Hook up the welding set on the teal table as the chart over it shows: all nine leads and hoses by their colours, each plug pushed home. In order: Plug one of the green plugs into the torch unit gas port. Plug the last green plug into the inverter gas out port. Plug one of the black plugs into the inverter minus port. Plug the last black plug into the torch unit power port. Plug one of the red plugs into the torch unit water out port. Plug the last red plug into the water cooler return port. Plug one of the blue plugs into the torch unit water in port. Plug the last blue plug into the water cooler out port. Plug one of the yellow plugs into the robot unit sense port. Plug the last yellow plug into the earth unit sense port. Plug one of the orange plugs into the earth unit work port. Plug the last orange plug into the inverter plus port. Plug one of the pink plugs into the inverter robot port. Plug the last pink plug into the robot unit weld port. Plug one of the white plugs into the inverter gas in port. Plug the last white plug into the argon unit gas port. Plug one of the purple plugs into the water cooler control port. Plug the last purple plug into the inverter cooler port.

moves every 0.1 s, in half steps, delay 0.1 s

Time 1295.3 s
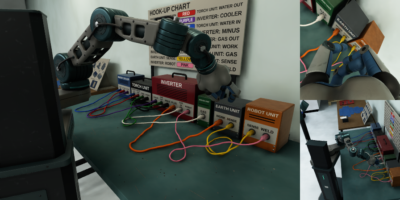C516 R568546417554572544564500423026t500478658i488500628m500522657r524500597e472485412

R533498457
R520498475
hold
hold
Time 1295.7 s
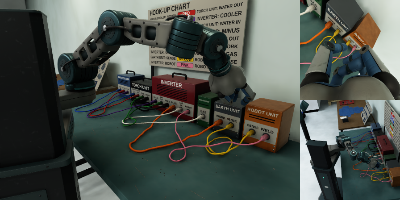C516 R574546409554572544564500423026t500478658i488500628m500522657r524500597e479488404

hold
hold
hold
R481498486
R460498467
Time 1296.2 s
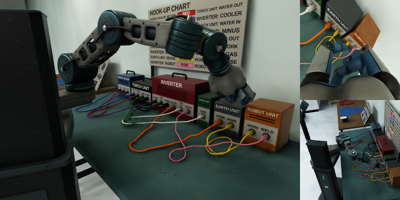C516 R574546409554572544564499423026t500478658i488500628m500522657r524500597e479488404

R442496451
R433498446
R426498442
R424498441e460494473
